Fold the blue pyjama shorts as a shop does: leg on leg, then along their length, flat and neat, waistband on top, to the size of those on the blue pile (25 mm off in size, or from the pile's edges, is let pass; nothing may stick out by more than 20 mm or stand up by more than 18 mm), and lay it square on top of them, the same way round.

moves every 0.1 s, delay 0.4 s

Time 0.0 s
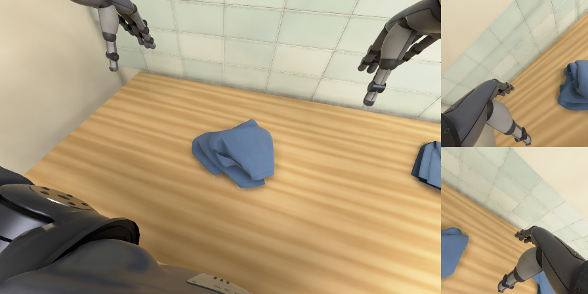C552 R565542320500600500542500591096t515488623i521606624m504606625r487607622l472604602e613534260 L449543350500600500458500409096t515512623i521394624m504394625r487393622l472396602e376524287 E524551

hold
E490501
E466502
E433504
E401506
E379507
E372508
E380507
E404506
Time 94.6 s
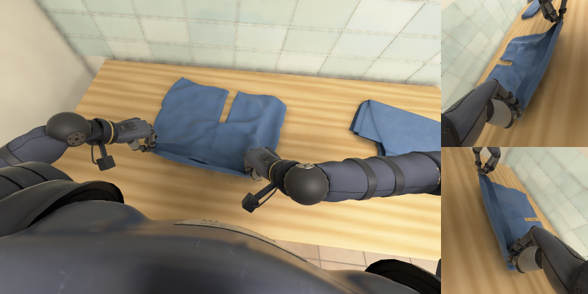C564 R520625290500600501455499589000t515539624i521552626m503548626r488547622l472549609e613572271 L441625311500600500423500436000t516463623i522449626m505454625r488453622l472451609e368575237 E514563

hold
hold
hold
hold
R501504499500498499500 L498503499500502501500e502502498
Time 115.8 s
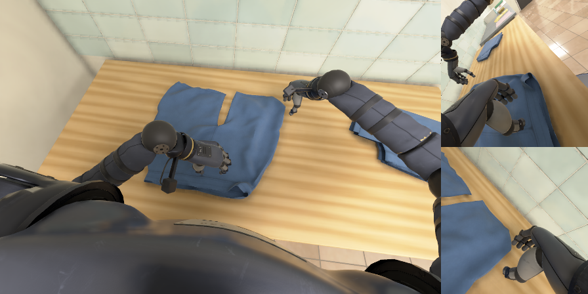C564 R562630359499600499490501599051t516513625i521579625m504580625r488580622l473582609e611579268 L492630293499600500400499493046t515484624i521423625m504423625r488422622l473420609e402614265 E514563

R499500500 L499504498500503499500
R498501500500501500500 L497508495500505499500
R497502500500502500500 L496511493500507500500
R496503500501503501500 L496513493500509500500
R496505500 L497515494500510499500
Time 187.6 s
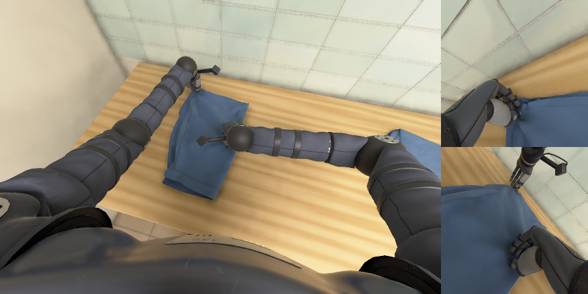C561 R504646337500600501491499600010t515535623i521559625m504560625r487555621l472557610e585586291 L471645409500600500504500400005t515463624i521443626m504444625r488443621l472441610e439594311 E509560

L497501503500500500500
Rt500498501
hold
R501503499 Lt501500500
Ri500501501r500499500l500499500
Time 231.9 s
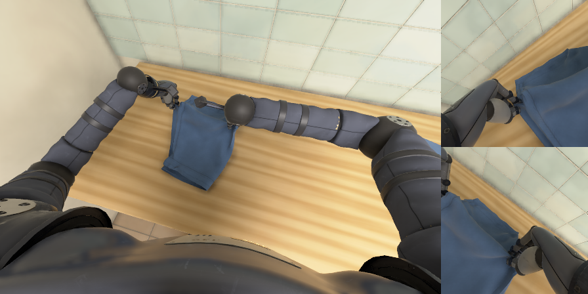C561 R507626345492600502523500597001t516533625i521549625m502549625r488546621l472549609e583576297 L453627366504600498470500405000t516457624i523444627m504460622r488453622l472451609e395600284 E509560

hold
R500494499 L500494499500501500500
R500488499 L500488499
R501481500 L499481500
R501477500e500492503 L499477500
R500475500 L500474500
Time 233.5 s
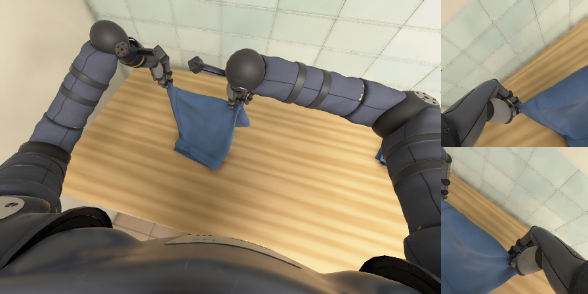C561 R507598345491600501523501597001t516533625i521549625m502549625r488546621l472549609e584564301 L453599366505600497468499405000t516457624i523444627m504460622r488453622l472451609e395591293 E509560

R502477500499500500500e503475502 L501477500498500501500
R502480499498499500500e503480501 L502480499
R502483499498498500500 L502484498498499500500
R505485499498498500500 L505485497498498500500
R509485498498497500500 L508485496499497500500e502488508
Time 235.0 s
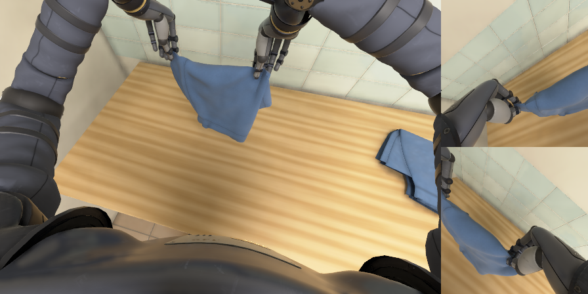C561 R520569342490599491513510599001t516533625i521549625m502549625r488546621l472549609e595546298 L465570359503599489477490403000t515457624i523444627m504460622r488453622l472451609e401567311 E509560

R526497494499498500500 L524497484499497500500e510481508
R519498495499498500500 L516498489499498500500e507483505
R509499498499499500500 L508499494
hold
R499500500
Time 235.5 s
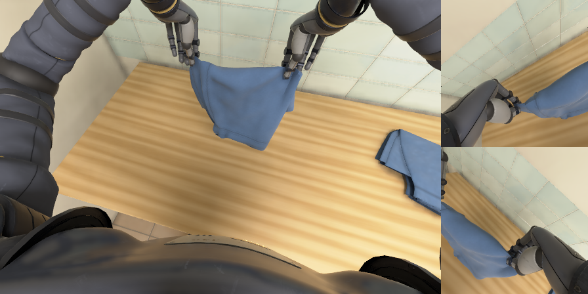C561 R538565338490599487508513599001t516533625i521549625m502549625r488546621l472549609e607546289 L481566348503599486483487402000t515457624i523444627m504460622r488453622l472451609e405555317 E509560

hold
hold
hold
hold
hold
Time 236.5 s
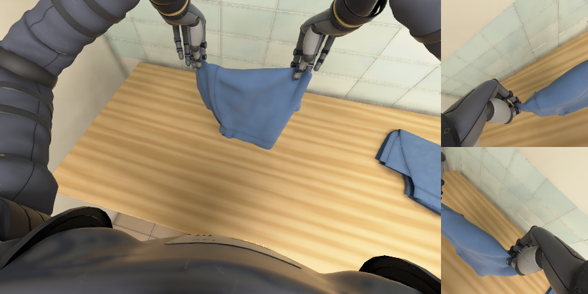C561 R542565337490599486507514599001t516533625i521549625m502549625r488546621l472549609e611546285 L484566346503599485484486402000t515457624i523444627m504460622r488453622l472451609e407550318 E509560

hold
hold
hold
hold
hold
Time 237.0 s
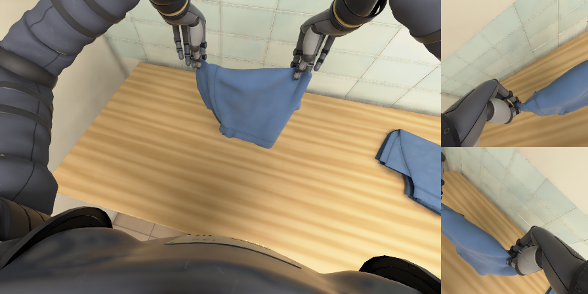C561 R542565337490599486507514599001t516533625i521549625m502549625r488546621l472549609e611546285 L484566346503599485484486402000t515457624i523444627m504460622r488453622l472451609e407550318 E509560

hold
hold
hold
hold
hold
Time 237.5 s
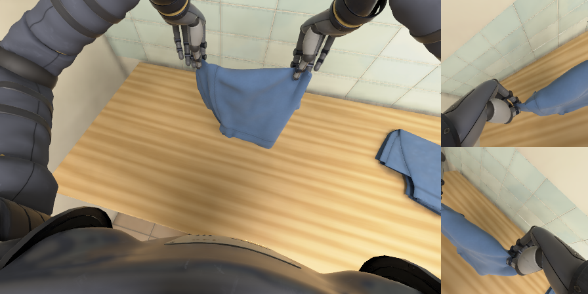C561 R542565337490599486507514599001t516533625i521549625m502549625r488546621l472549609e611546285 L484566346503599485484486402000t515457624i523444627m504460622r488453622l472451609e407550318 E509560

hold
hold
hold
hold
hold
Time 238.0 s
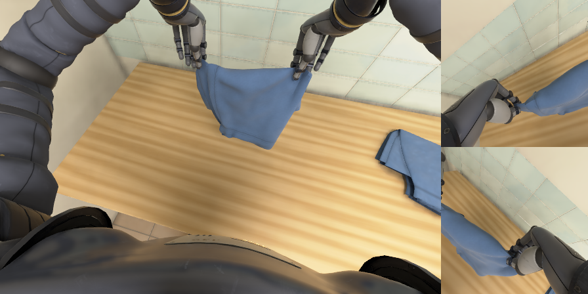C561 R542565337490599486507514599001t516533625i521549625m502549625r488546621l472549609e611546285 L484566346503599485484486402000t515457624i523444627m504460622r488453622l472451609e407550318 E509560

hold
hold
hold
hold
R500503499 L500503499e498497499
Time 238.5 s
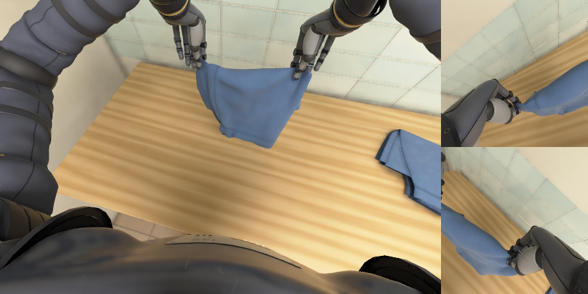C561 R542565337490599486507514599001t516533625i521549625m502549625r488546621l472549609e611546285 L484566346503599485484486402000t515457624i523444627m504460622r488453622l472451609e407550318 E509560

R500508498 L500507499e496496498
R500513498 L500511499e494496497
R500516498 L500515498
R500516499 L500516498
R500516499 L500516499
R500515499 L500515500
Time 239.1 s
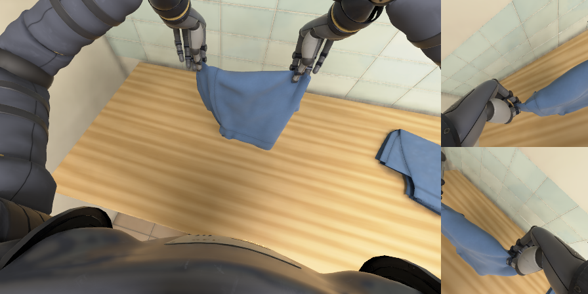C561 R542567337490599486507514599001t516533625i521549625m502549625r488546621l472549609e612547285 L484568345503599485485486402000t515457624i523444627m504460622r488453622l472451609e406550317 E509560

R500515499 L499514499
R500515499 L499514499
R500514500 L500514499
R500514500 L500513500
R500513500501500500500 L500513500
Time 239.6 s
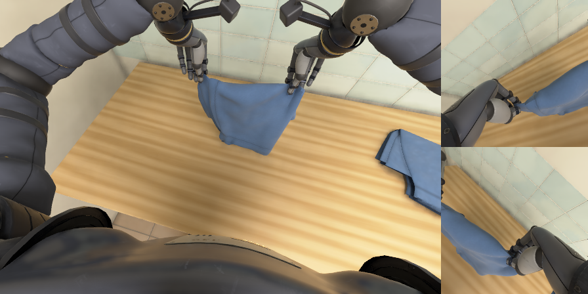C561 R542576336490599486507514599001t516533625i521549625m502549625r488546621l472549609e613552283 L485576345503599485484486402000t515457624i523444627m504460622r488453622l472451609e404553316 E509560

R500512503502500500500 L501512503502499500500
R501511507503500500500 L501512507503499500500
R502511510503500500500 L501512510503500500500
R502512512503500500500 L501511512503500499500
R502512511504500500500 L501511511503500499500
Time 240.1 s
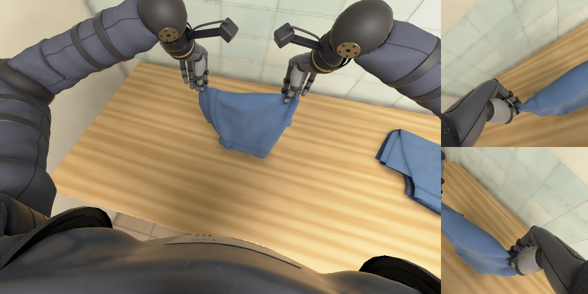C561 R542584336490599487507514599001t516533625i521549625m502549625r488546621l472549609e614556281 L484584345503599485484486402000t515457624i523444627m504460622r488453622l472451609e402557315 E509560

R502512509504500499500 L501512509504500499500
R501513507506500499500 L501512507506500499500
R500514505508500500500 L501513505508500499500
R501515502508500500500 L501513503509500499500
R501514501508500500500 L500513501508500499500
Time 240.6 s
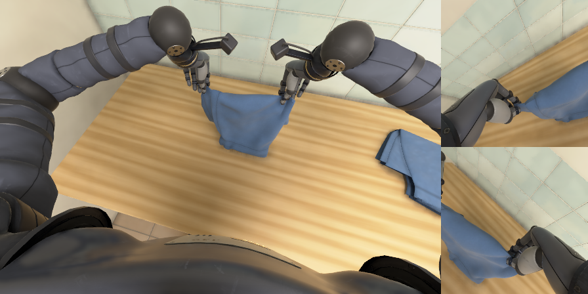C561 R543591342491599493506508599001t516533625i521549625m502549625r488546621l472549609e614560280 L485591350504599491485491401000t515457624i523444627m504460622r488453622l472451609e402560314 E509560

R500514499506500500500 L500513498506500499500
R499515496504500499500 L499513496504500499500
R499514493503500499500 L498512493503500499500
R499514491503500500500 L499512491502500499500
R499513489503500500500 L499512490502500499500
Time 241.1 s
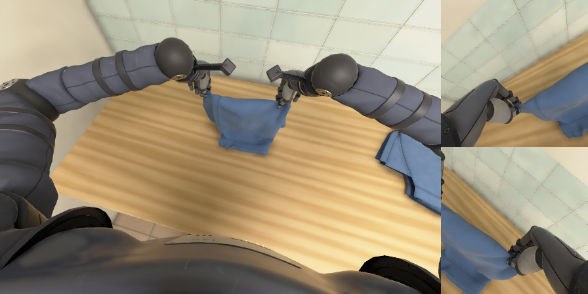C561 R543599345491599506507494600001t516533625i521549625m502549625r488546621l472549609e616565277 L486598354506600504485505401000t515457624i523444627m504460622r488453622l472451609e400565312 E509560

R499513489502500500500 L499512489503500500500
R498513491 L499512490
R498514492 L498513492500500500500
R499513492 L498514493499500500500
R499513492499500500500 L499514492
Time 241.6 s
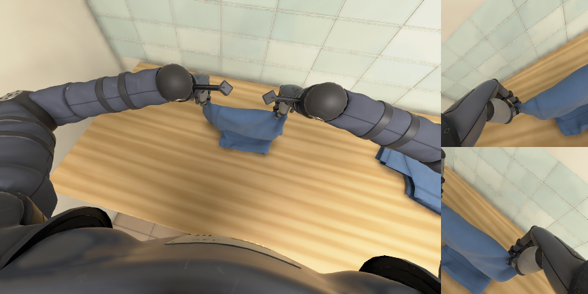C561 R543608341492599513506487599001t516533625i521549625m502549625r488546621l472549609e617569273 L485606350507599511485512402000t515457624i523444627m504460622r488453622l472451609e398570309 E509560

R499513493 L499513492499500500500
R499513493498500500500 L499513492498500500500
R499510494 L499511494
R499507496 L499508496
R500504497 L500504498
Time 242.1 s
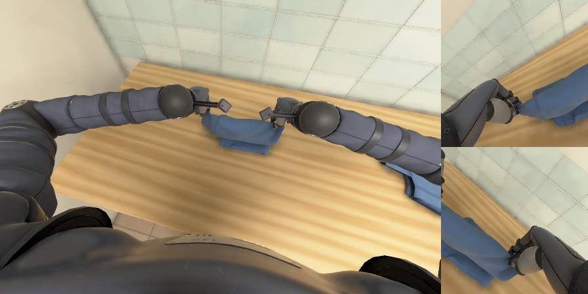C561 R542615337492599513506488599001t516533625i521549625m502549625r488546621l472549609e618573270 L485614345507599511485512402000t515457624i523444627m504460622r488453622l472451609e397574306 E509560

hold
hold
hold
R500494503499500500500 L500495502499500500500
R500488505498500500500 L501488504498500501500
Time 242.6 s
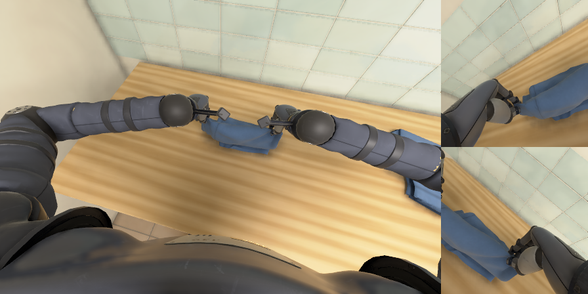C561 R541619334492599511507489599001t516533625i521549625m502549625r488546621l472549609e618575269 L484618343507599510485511402000t515457624i523444627m504460622r488453622l472451609e396576304 E509560

R501482507497500500500 L501482507497501501500
R502478509497500500500 L501478509496500501500
R501476509496500500500 L501477509496500501500
R500476507496500501500 L502476507496500500500e504485509
R500476505496500501500 L501476505496500500500e504485508
R501475503496500500500 L500476503496500501500e503487507
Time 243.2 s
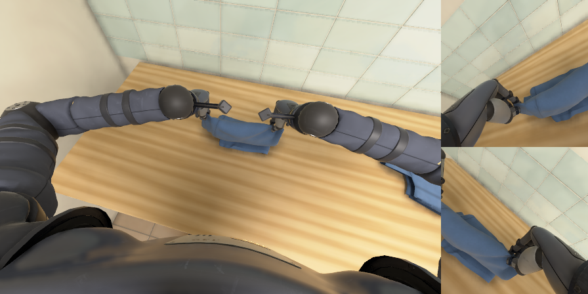C561 R542615336492599508507492599001t516533625i521549625m502549625r488546621l472549609e617573271 L485613345506600507485508401000t515457624i523444627m504460622r488453622l472451609e397574306 E509560

R500475501497500500500 L500476501497500501500e504487507
R500475500497500500500 L500476500497500500500
R500476499497500500500 L500477499497500500500
R500475498497500500500 L499477498497500501500
R500475497497499500500 L499477497497500501500
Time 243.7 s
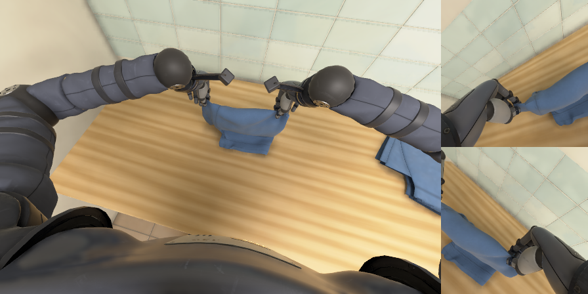C561 R542603339491600502507499600001t516533625i521549625m502549625r488546621l472549609e616566276 L485602348505600500485501401000t515457624i523444627m504460622r488453622l472451609e400567311 E509560

R500475496497499500500 L500476497497500500500
R500475496497500500500 L499476496497500500500
R500475497497500500500 L499476496497500501500
R500475497497500500500 L499477497
R499475496497500500500 L499476497498501500500
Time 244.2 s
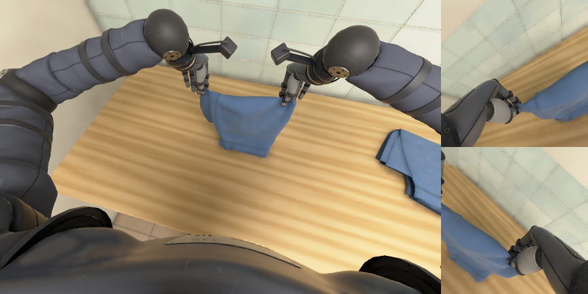C561 R542589338491600496507505600001t516533625i521549625m502549625r488546621l472549609e615558279 L485589347504600494485495401000t515457624i523444627m504460622r488453622l472451609e402560314 E509560

R499475496497500500500 L500475496497501500500e505484504
R499477496497500500500 L500476496497500501500e504478504
R500481496 L499481496498500501500e502480502
R500486497498500500500 L499486497498500500500e499485500
R499492498 L500492499e500491500
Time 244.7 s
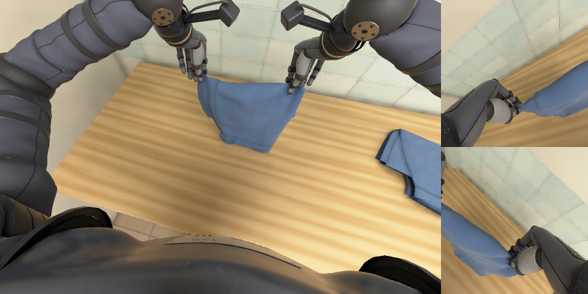C561 R542574336491599490506511599001t516533625i521549625m502549625r488546621l472549609e614551282 L484575345503599489484489402000t515457624i523444627m504460622r488453622l472451609e404554316 E509560

R499498499 Le500497500
R500500500
hold
L500499499
E498499
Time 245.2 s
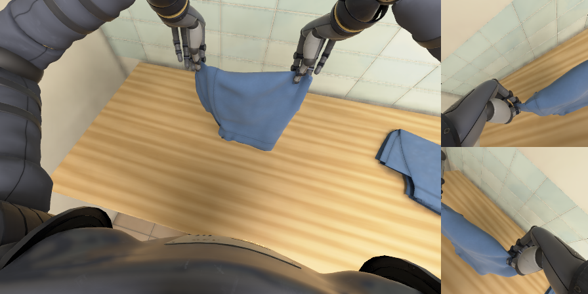C561 R542566334490599486506514599001t516533625i521549625m502549625r488546621l472549609e612546284 L484566343502599485484485402000t515457624i523444627m504460622r488453622l472451609e405546317 E509560

E485495
E469489
E463487
E472491
hold
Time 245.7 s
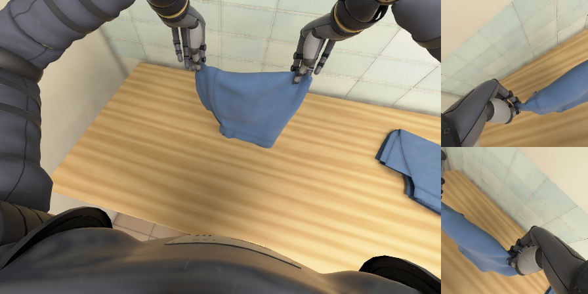C561 R541566335491599486506514599001t516533625i521549625m502549625r488546621l472549609e612546285 L484566343503599485485485402000t515457624i523444627m504460622r488453622l472451609e404545317 E509560

hold
hold
hold
hold
hold
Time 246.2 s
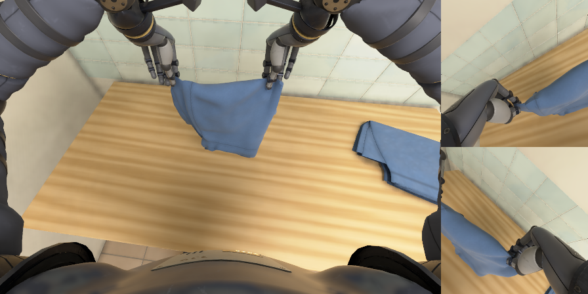C558 R526567339493599485492514599001t516533625i521549625m502549625r488546621l472549609e603547299 L468567339505599485499485401000t515457624i523444627m504460622r488453622l472451609e393546302 E500557

hold
hold
hold
hold
hold
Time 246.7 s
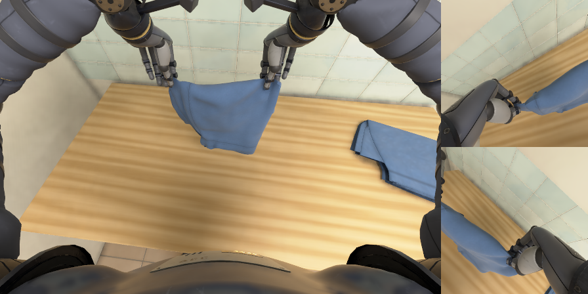C558 R525567339493599485491514599001t516533625i521549625m502549625r488546621l472549609e603547300 L467567339505599485499485401000t515457624i523444627m504460622r488453622l472451609e393546301 E500557

hold
hold
hold
hold
B500500498
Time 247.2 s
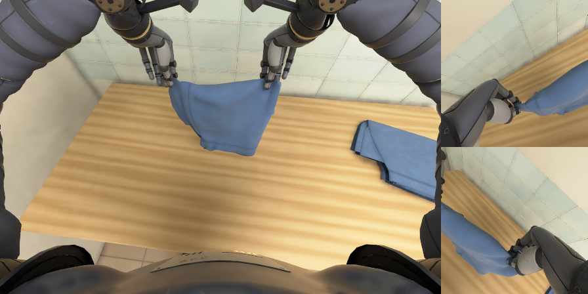C558 R525567339493599485491514599001t516533625i521549625m502549625r488546621l472549609e603547300 L467567339505599485499485401000t515457624i523444627m504460622r488453622l472451609e393546301 E500557

B499500493
B499500487
B498500480
B497500474
B497500468
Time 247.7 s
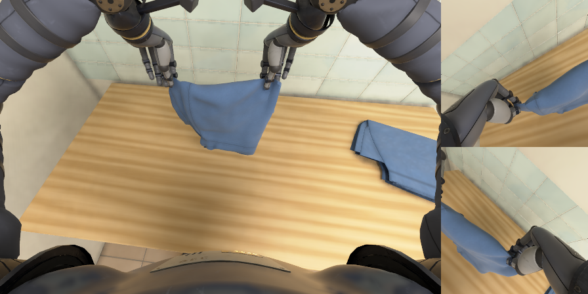C558 R525567339493599485491514599001t516533625i521549625m502549625r488546621l472549609e603547300 L467567339505599485499485401000t515457624i523444627m504460622r488453622l472451609e393546301 E500557

R501499499 L501499499 B496500462
B495500457
R501499499 L501499500 B495500452
B495500447
B494500442
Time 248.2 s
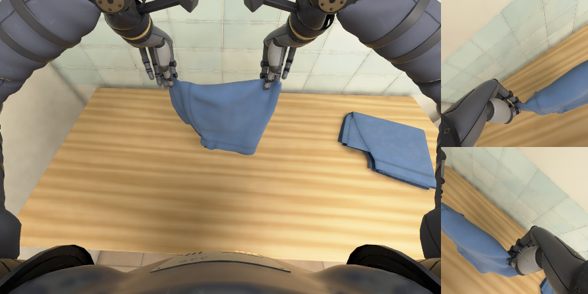C558 R525567339493599485491514599001t516533625i521549625m502549625r488546621l472549609e604547298 L467567339505599485499485401000t515457624i523444627m504460622r488453622l472451609e394546302 E500557

R501499500 B493500438
R501499499 B493500434
L501499499 B493501430
B493501426
B492501424
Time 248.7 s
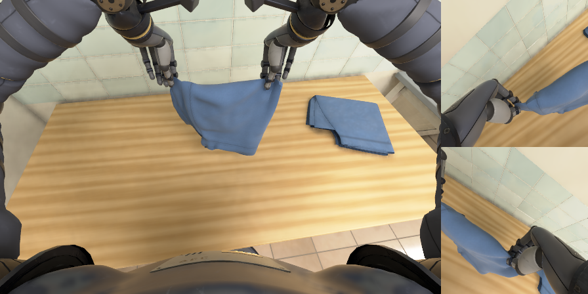C558 R526567339493599485491514599001t516533625i521549625m502549625r488546621l472549609e603547300 L468567339505599485499485401000t515457624i523444627m504460622r488453622l472451609e393546301 E500557

B492501422
B492501420
B492501419
R501499499500501500500 B491501418
B491501417
